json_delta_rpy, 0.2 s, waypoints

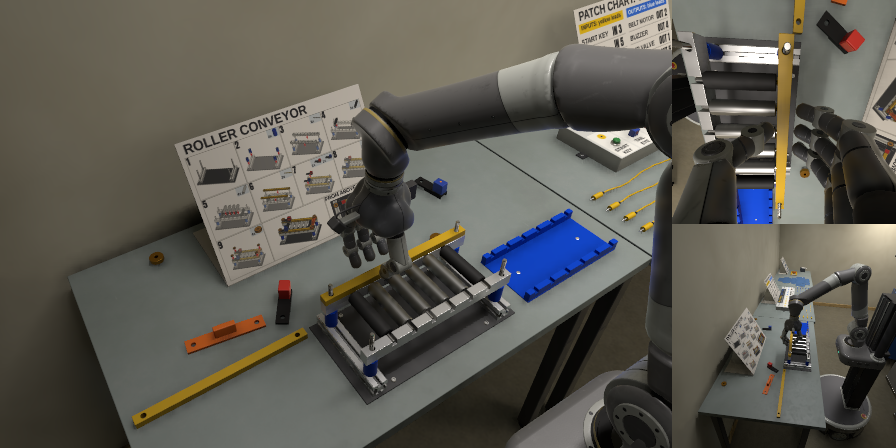R 515 122 940, 3 0 -100, 100 2 3, 26, tips 0 -26 175, 30 24 178, 0 24 178, -30 24 178. Base. Camera -20 523 1635, 64 -38 -67, -52 -85 -1

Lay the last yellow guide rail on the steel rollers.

{"arm": {"position": {"x": -0.6, "y": 5.1, "z": 21.9}, "rotation": {"roll": 0.0, "pitch": 0.1, "yaw": 0.0}, "thumb": {"thumb_x": 0.0, "thumb_y": -0.2, "thumb_z": 0.0}, "index": {"index_x": 0.0, "index_y": -0.1, "index_z": 0.1}, "middle": {"middle_x": 0.0, "middle_y": -0.5, "middle_z": -0.1}, "ring": {"ring_x": 0.0, "ring_y": 0.1, "ring_z": -0.1}}}
